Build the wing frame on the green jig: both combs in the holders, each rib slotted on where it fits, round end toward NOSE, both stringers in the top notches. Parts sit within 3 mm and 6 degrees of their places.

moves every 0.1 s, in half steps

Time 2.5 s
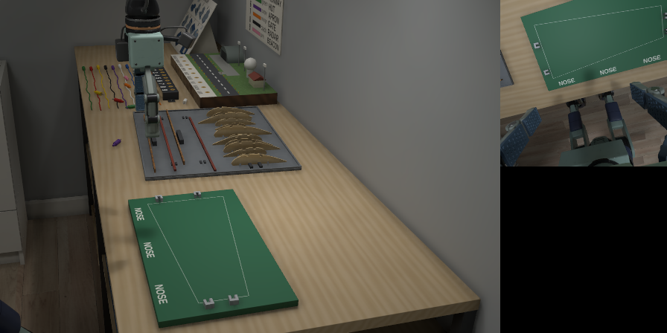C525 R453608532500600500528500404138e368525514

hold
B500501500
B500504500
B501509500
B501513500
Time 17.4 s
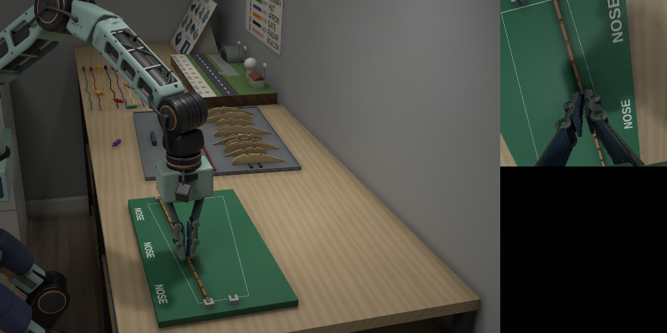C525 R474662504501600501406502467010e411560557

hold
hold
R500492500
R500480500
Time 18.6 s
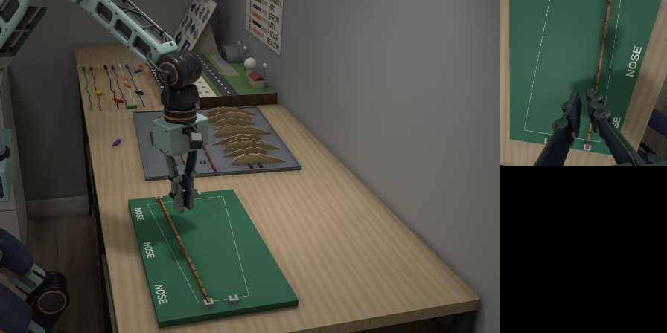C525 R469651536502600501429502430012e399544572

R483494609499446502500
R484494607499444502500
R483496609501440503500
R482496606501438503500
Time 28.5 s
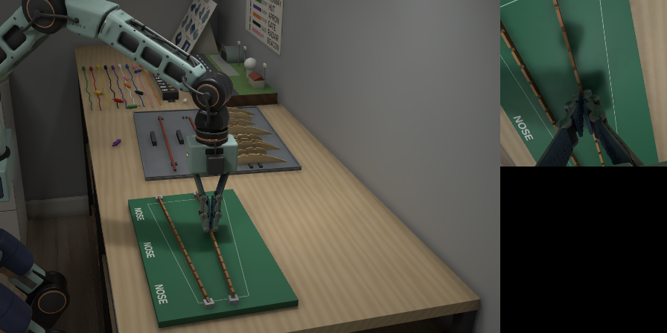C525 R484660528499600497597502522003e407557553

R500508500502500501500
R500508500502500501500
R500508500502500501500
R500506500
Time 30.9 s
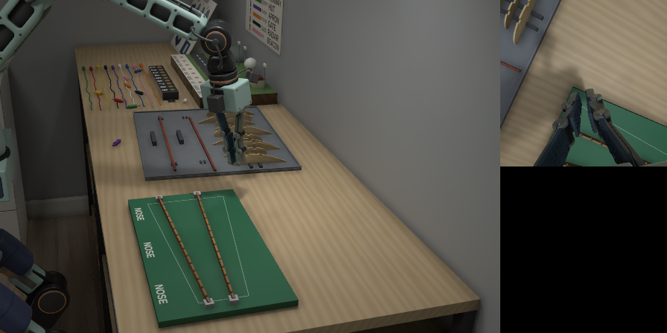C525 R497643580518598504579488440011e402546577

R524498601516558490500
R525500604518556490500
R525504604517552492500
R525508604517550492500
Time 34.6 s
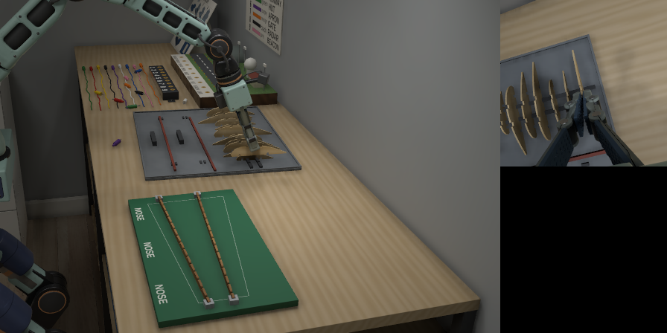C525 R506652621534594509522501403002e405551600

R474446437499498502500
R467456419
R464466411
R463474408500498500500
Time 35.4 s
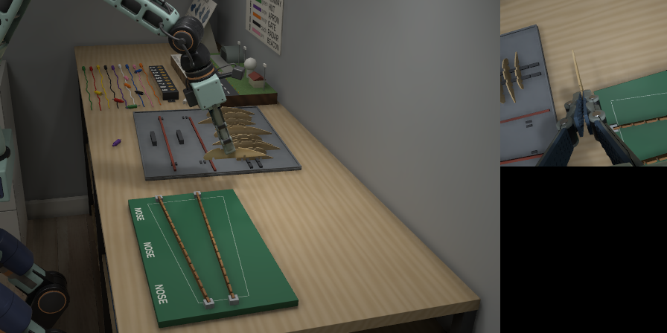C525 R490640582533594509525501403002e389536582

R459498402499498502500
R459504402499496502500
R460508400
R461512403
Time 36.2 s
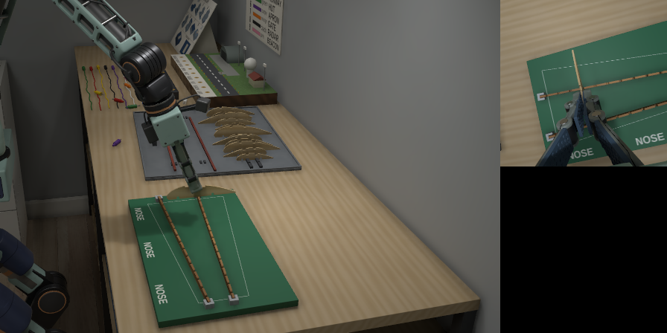C525 R473647542533594510528500404002e382534566

R480542453499500502500
R489538471
R495528487
R497520497
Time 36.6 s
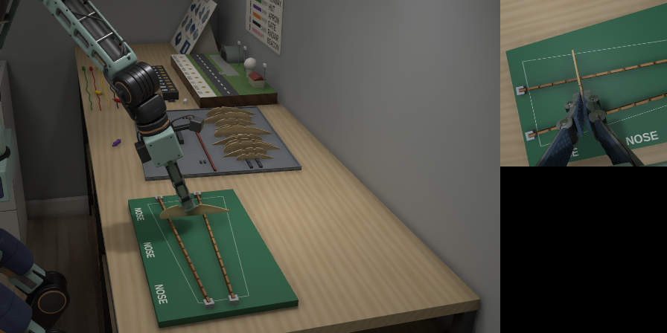C525 R471654537532594510528500404002e385537562

hold
hold
hold
R502502501
R502508501
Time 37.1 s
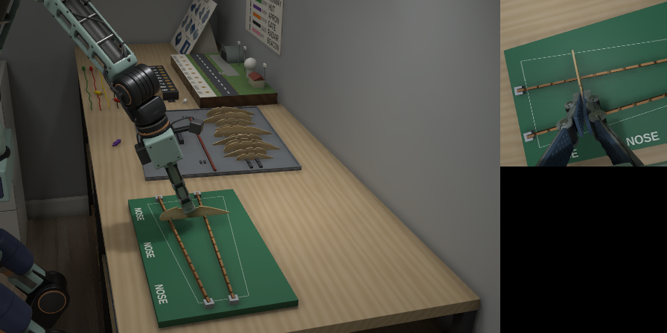C525 R471655537532594510528500404002e385537562

R502512501
R500514500
R500512500
R500512500
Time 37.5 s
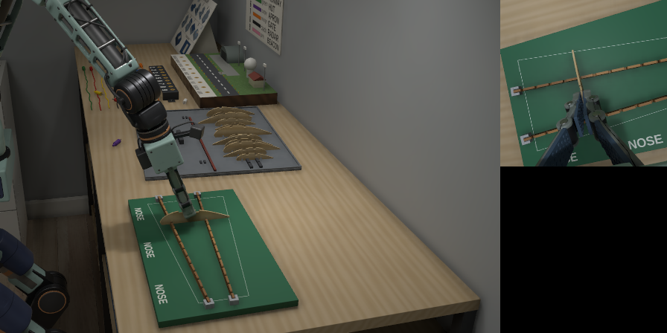C525 R471658537532594510528500404002e386538561

R500510500
R500508500
hold
R500502500500498500500
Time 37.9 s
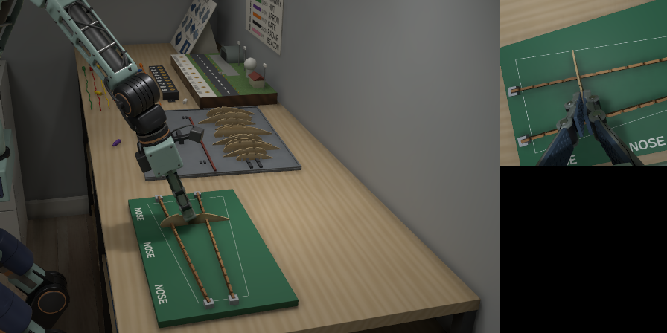C525 R471659537533594510528500404002e387538560

hold
hold
R500502500500500500514
R500502500500500500505
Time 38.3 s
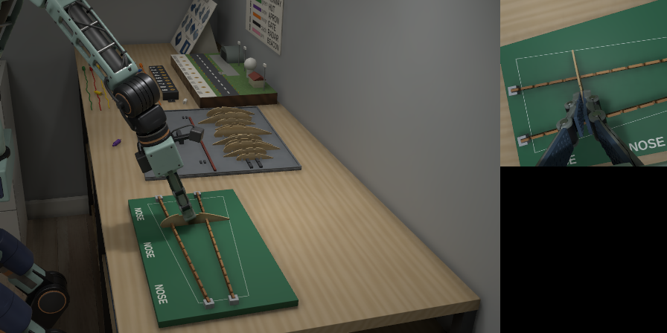C525 R471659537533594510529500404002e387538560

hold
hold
R500496500
R500486500
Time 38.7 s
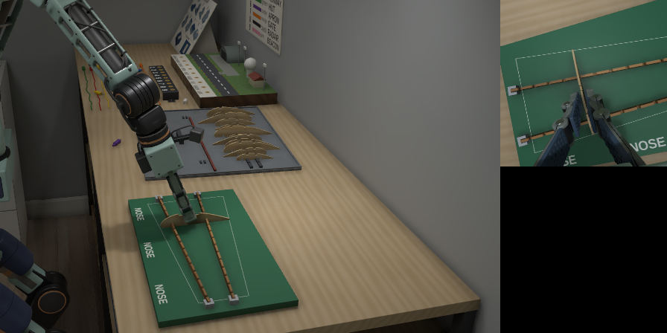C525 R471659537533594510529500404011e387538560

R501472503
R505458513
R511450529
R521460556500502500500
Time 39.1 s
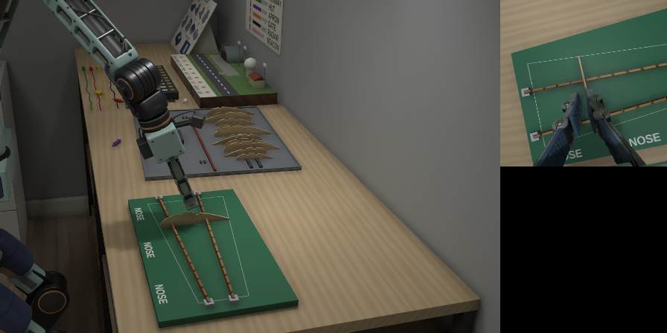C525 R472651540533594510529500404011e384536564

R530474580
R534488593
R536494600500502500500
R537498603
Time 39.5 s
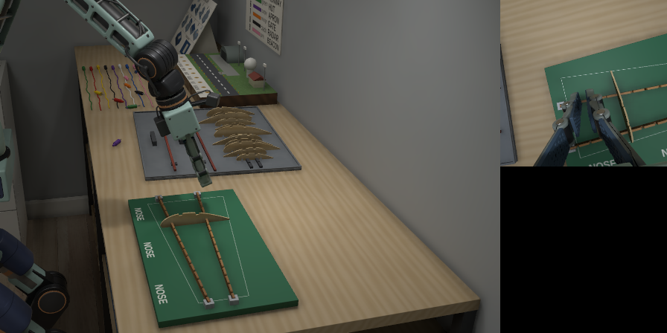C525 R478647556533594510528500404011e385535572

R538500603500502500500
R536500600
R535498602500502500500
R535498602
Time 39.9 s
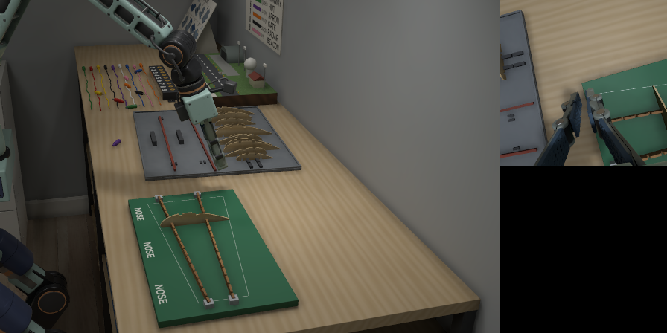C525 R487647581532594508526500403011e389537581

R538498603501502498500
R537498601501504498500
R536498598
R537498603
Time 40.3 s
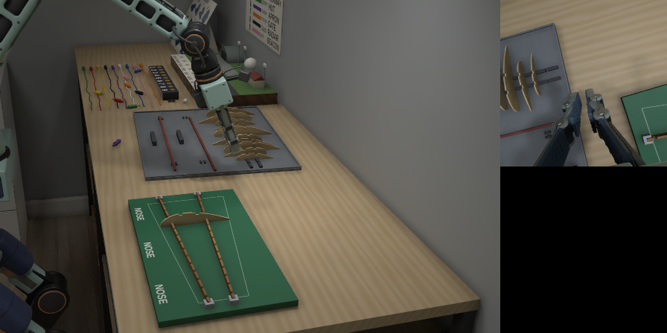C525 R496646603533594508524500403011e395541591

R536500598500502500500
R534504593
R530512584
R523522565
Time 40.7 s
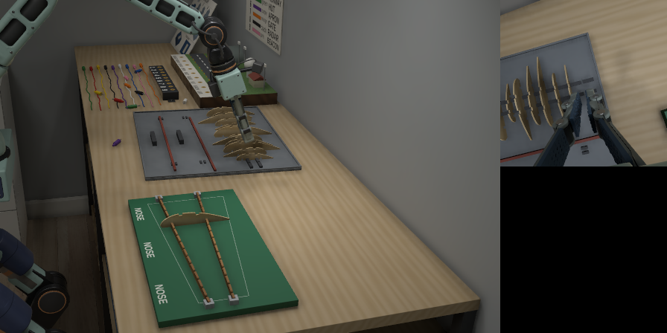C525 R503647623532594507523500403011e401548601

R518528548
R510528527503500499500
R503522508
R500512500
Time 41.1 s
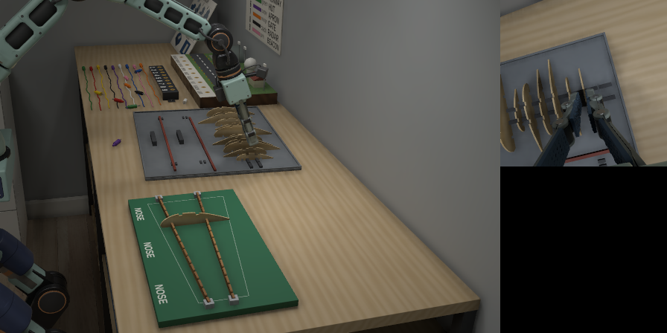C525 R505653630533594508523500403011e404552605

hold
hold
R500500500
R500502500
R500510500498500499500
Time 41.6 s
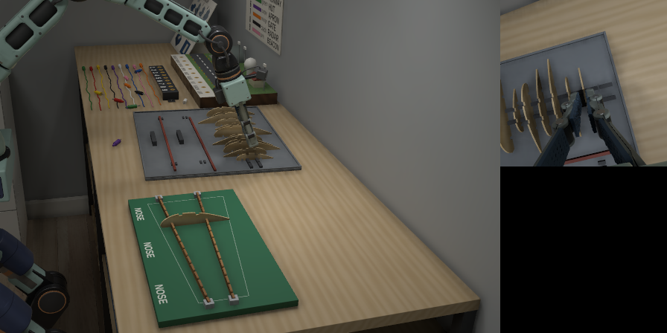C525 R505654630533594508523501403011e405552605

R499520502
R499528502
R500528500
R500524500
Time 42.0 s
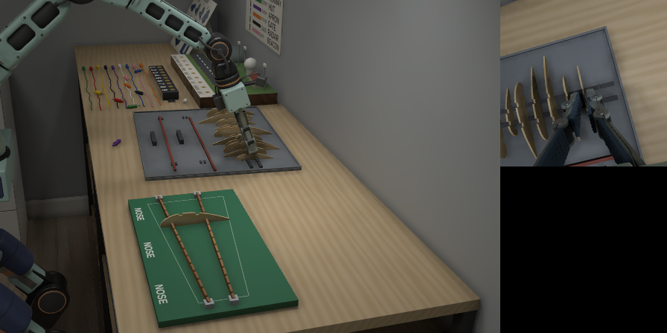C525 R505658630533594507523500403011e406554606

R500518500
R500510500
R500504500
hold
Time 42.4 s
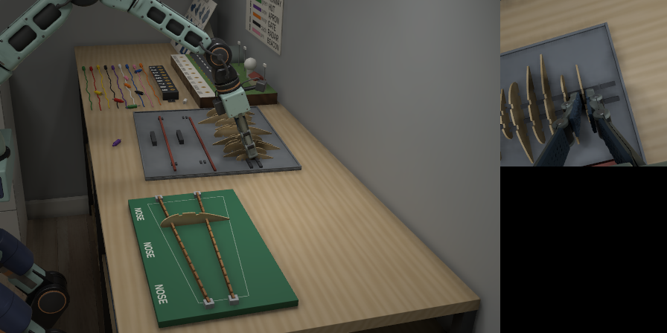C525 R505662630533594507523500403011e407555606

hold
R500500500500500500489
hold
hold
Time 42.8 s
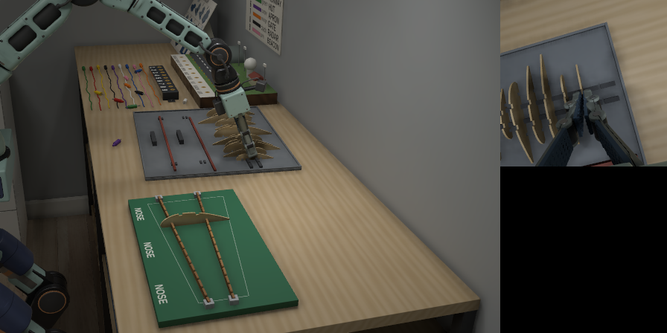C525 R505662630533594507523500403003e407555606

hold
R500500500
hold
R500496500
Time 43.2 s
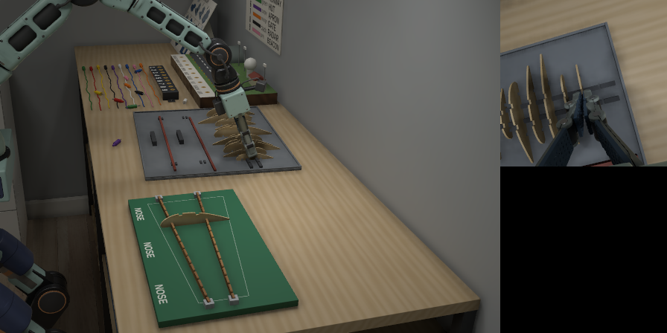C525 R505662630533594507523500403002e407555606

R500486500
R501472498
R500454491
R497444477
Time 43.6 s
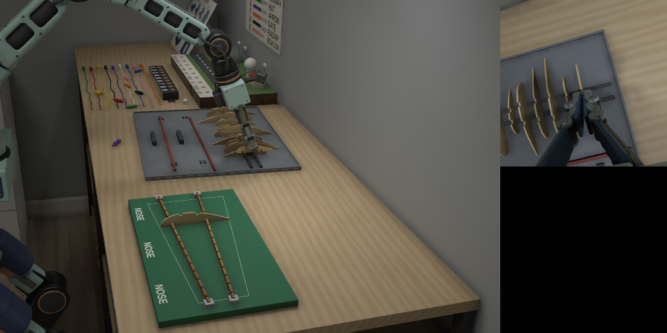C525 R505654629534594507523500403002e405552605

R493452448
R490470421
R488486402
R488492396
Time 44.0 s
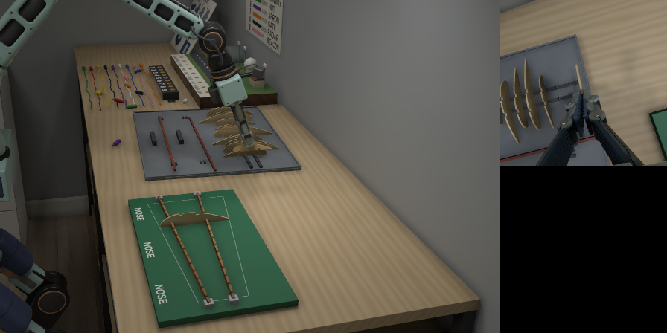C525 R503648611534594508523500403002e401546597

R486496390500498500500
R486498392
R487498393
R487498393499500502500e492494459
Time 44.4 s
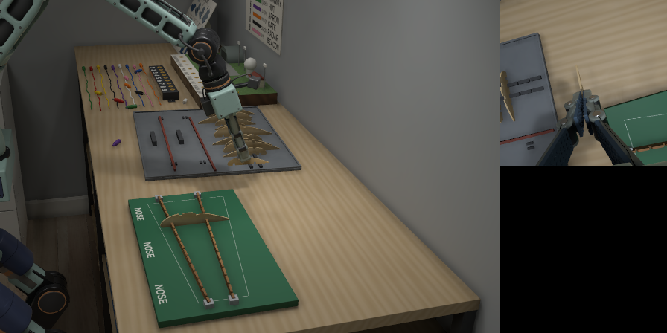C525 R500647588534594508524500403002e398543585

R486500392499498502500
R486500390
R486500390
R486500390
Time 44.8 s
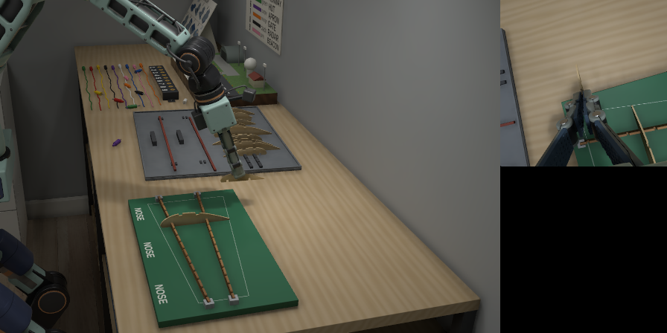C525 R497647564533594508525500403002e397542575

R488500391500498500500
R487500393
R486500390
R487498393498500499500
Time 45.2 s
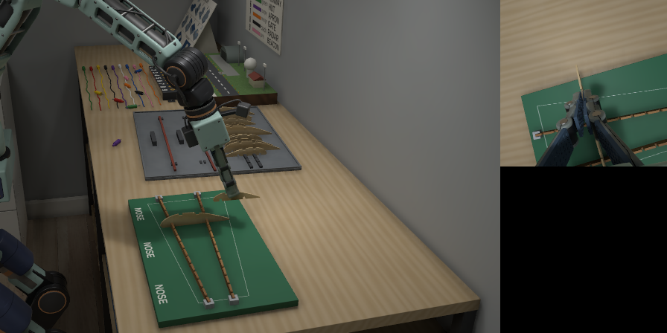C525 R494647540533594509526500403002e396544564

R487500393498498499500
R486500390
R487500389
R486502390500500500500
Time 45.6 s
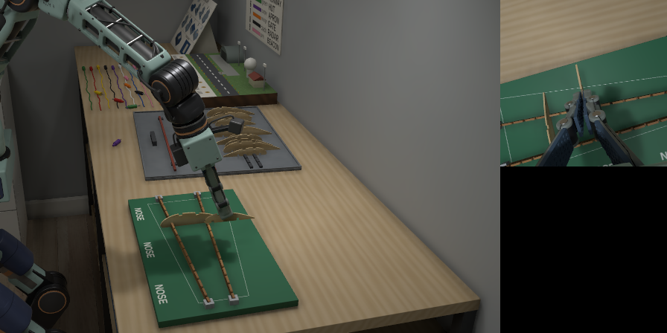C525 R491647517533594509527500404002e397548553

R487502395
R488502396
R489506398498498499500
R490514407
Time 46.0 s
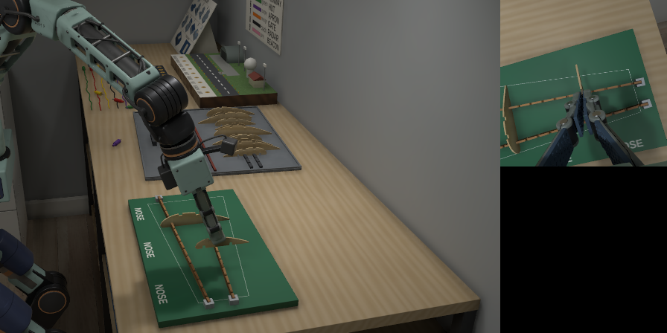C525 R488648494532594509528500404002e398556541

R490524430
R493530453
R497530472
R501526489
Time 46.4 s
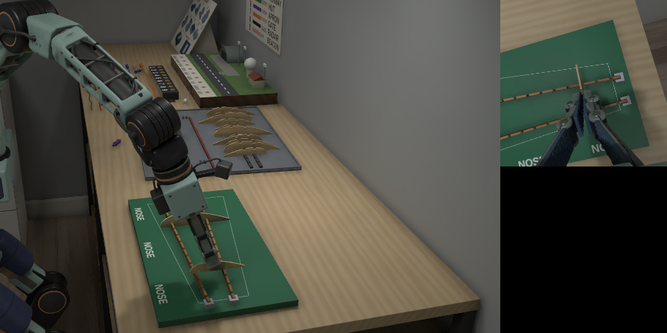C525 R486654485533594509528500404002e400563534

R501514498
hold
hold
hold
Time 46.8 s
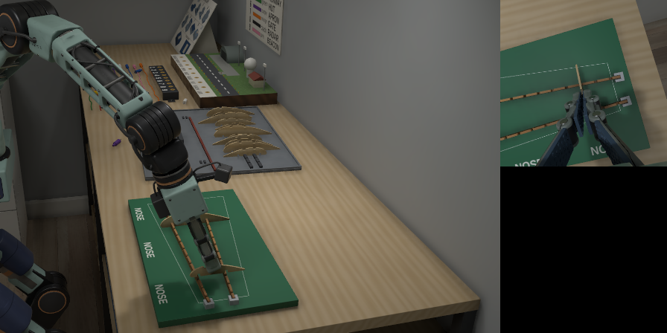C525 R487655485533594509528499404002e400564534

R500504500501498503500
R500506500503498503500
R500510500
R499514502
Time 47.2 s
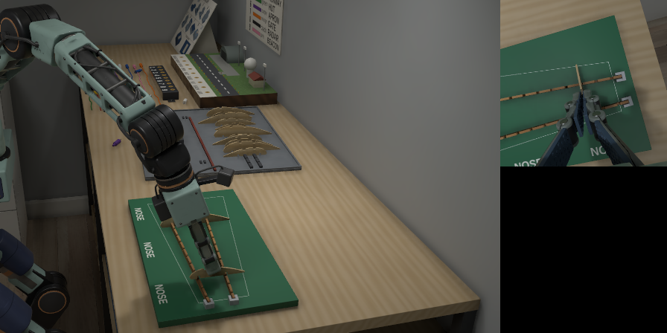C525 R487657485531594510529501404002e401565533

R499514502
R500514500
R501510498
R500508500
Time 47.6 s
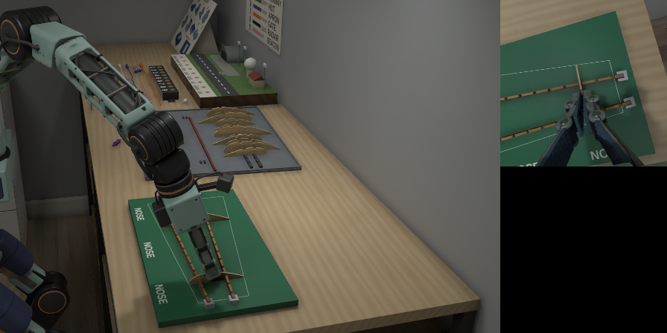C525 R487660485531594510529501404002e401566532

hold
hold
R500502500500500500514
R500502500500500500505
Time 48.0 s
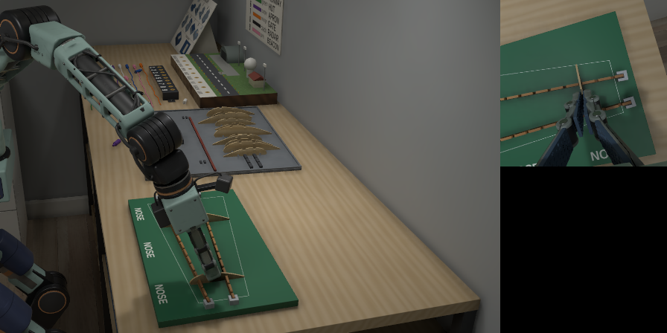C525 R486660485532594510529501404007e401566532

hold
hold
R500492500
R500480500
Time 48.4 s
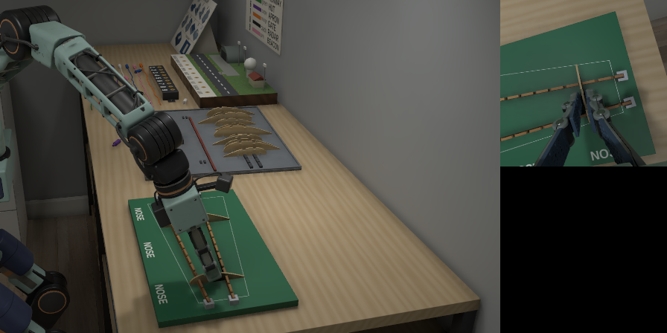C525 R487659485532594510529501404011e401566532

R501464512
R502456529
R505460555
R507472580
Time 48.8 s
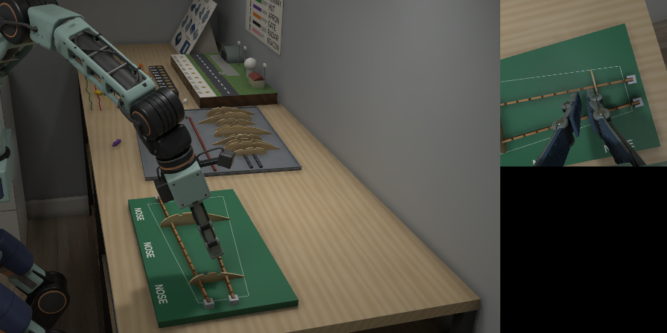C525 R487651492532594510528501404011e399560537

R510484599
R511492606
R510496608
R509498605501502503500
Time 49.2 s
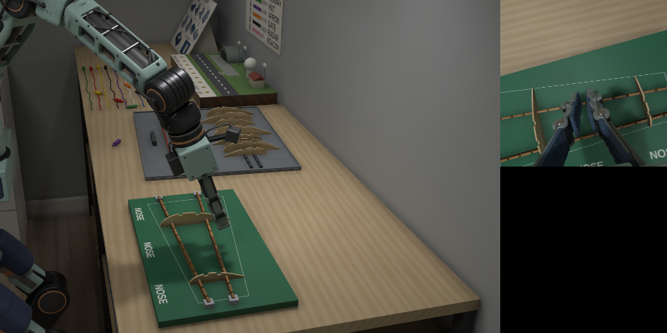C525 R490649517532594510528500404011e397550549

R508498607
R511498606500502500500
R510498608
R510496608
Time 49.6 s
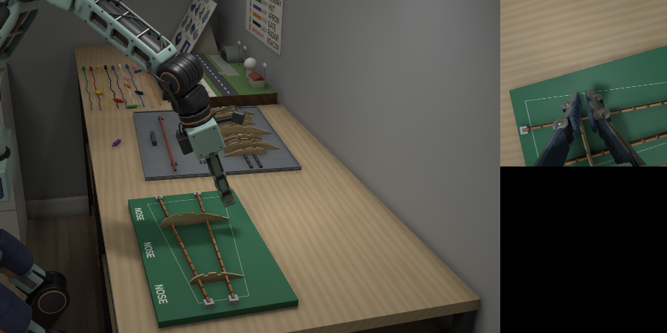C525 R492649540532594509527500404011e396545560

R510496608
R509496605500502500500
R508496607
R509498605
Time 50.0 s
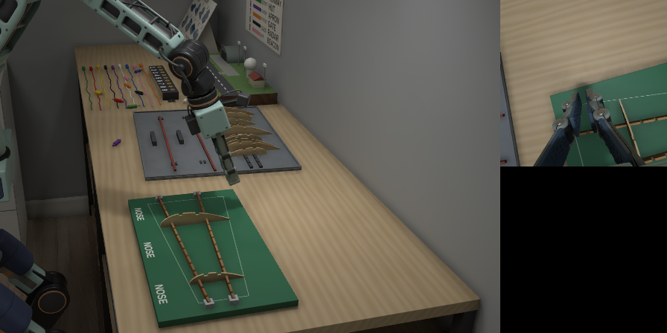C525 R494648563532594509526500403011e395541571

R510498603500502500500
R511496606
R508496607
R509498605503502499500
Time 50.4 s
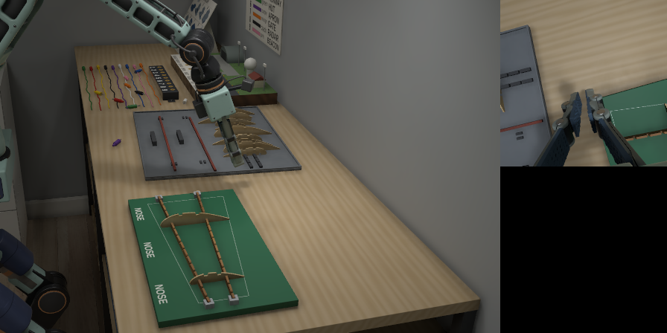C525 R496647587532594508525500403011e395541582

R512498604
R511496606
R508496607500500500500
R509498605
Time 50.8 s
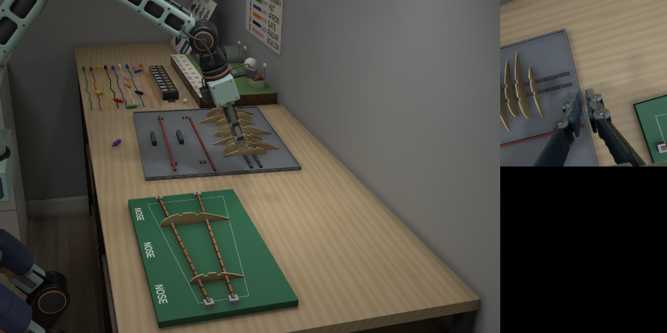C525 R499646610533594508524500403011e397542592

R510500608500502500500
R511498606
R510500603e508522559
R508508592
